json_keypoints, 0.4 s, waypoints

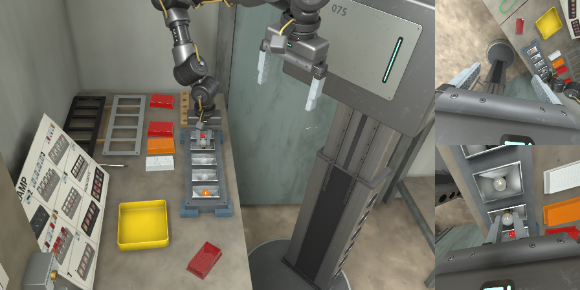R 164 -416 75, 0 0 -100, 76 -65 0, 23. L 314 -39 541, 0 0 -100, 0 -100 0, 110. Base. Camera 890 315 967, -55 -51 -66, -71 70 6
{"right": {"points": [164.0, -416.0, 194.6, 147.7, -402.2, 74.6, 180.4, -430.1, 74.6]}, "left": {"points": [314.3, -39.5, 661.2, 314.2, -104.4, 541.1, 314.2, 25.6, 541.2]}, "base": [0.0, 0.0, 0.000]}

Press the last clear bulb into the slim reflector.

{"right": {"points": [158.5, -417.2, 187.0, 148.6, -406.3, 66.5, 176.8, -430.4, 67.7]}, "left": {"points": [314.6, -39.9, 661.2, 314.5, -104.8, 541.2, 314.5, 25.2, 541.3]}, "base": [0.0, -0.1, 0.000]}
